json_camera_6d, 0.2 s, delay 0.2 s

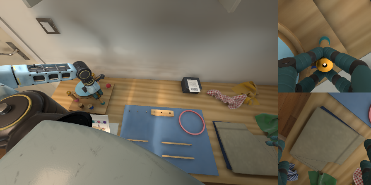R 542 230 370, 0 53 84, -52 -72 46, 112, tips 19 -66 131, 19 66 131, -19 66 131, -19 -66 131. L -265 18 673, 0 54 84, 73 57 -37, 0, tips 19 3 131, 19 -8 131, -19 -4 131, -19 7 131. Base. Head 29 57. Camera 718, 0 -54 -84
{"right": {"position": [0.542, 0.230, 0.370], "rotation": [-0.852, 0.442, -0.280, -0.523, -0.720, 0.455], "gripper": 0.112, "thumb": [0.019, -0.066, 0.131], "index": [0.019, 0.066, 0.131], "middle": [-0.019, 0.066, 0.131], "ring": [-0.019, -0.066, 0.131]}, "left": {"position": [-0.265, 0.018, 0.673], "rotation": [0.680, -0.616, 0.398, 0.734, 0.570, -0.371], "gripper": 0.000, "thumb": [0.019, 0.003, 0.131], "index": [0.019, -0.008, 0.131], "middle": [-0.019, -0.004, 0.131], "ring": [-0.019, 0.007, 0.131]}, "base": [0.000, 0.000, 0.000], "head": [0.500, 1.000]}

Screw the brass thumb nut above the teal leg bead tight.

{"right": {"position": [0.542, 0.230, 0.370], "rotation": [-0.852, 0.442, -0.280, -0.523, -0.720, 0.456], "gripper": 0.112, "thumb": [0.019, -0.066, 0.131], "index": [0.019, 0.066, 0.131], "middle": [-0.019, 0.066, 0.131], "ring": [-0.019, -0.066, 0.131]}, "left": {"position": [-0.266, 0.018, 0.673], "rotation": [0.998, -0.054, 0.041, 0.068, 0.838, -0.541], "gripper": 0.000, "thumb": [0.018, -0.006, 0.126], "index": [0.019, 0.007, 0.124], "middle": [-0.019, 0.010, 0.124], "ring": [-0.019, -0.008, 0.124]}, "base": [0.000, 0.000, 0.000], "head": [0.499, 0.998]}
